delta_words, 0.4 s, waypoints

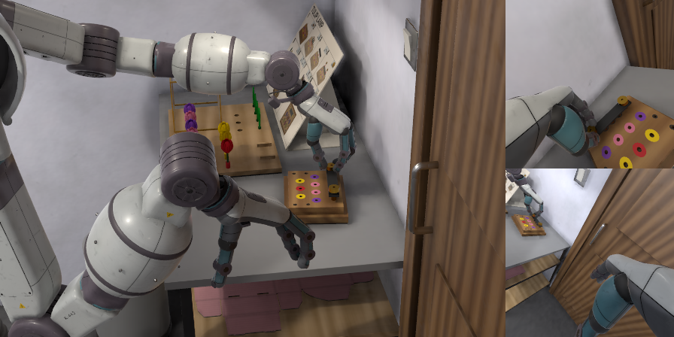R -15 810 1117, 0 100 0, 91 0 42, 119, tips 21 -13 152, 30 130 154, 6 130 155. L 155 987 1775, 2 100 -1, -97 2 26, 10, tips 27 -42 152, 34 -76 155, 8 -70 153. Base. Camera 1068, -2 49 87, 100 3 0

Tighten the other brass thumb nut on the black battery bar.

R right 0 L right 0 tipaway 0 open 2t500501500i501499500m500499500 B500500500
